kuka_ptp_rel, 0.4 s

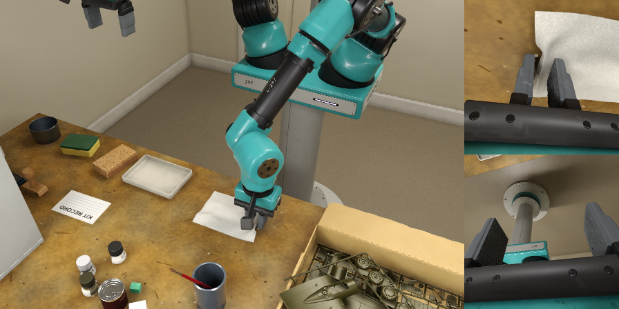R joints -9 25 89 -21 70 17, 621 -295 377, 0 0 -100, 0 -100 0, 94. L joints -8 60 88 -32 40 37, 707 149 17, -1 0 -100, 5 -100 0, 19. Camera 1291 420 729, -68 -39 -63, -49 87 -1

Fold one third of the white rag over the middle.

L: PTP_REL {A1 -0.10, A2 0.59, A3 0.00, A4 -0.74, A5 -0.56, A6 0.97}
L: GRIP(10.6)
